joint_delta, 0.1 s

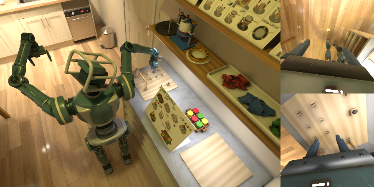R joints 111 19 117 83 61 62 12, 335 -612 142, -2 1 -100, -98 19 2, 56. L joints 114 35 -85 65 100 -115 33, 530 262 418, 0 0 -100, 0 -100 0, 110. Torso joints 474. Base. Camera -657 35 1274, 55 -28 -79, -44 -90 1

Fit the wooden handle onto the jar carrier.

R502461481535515522354500 L501500500499500499500500 B500500500
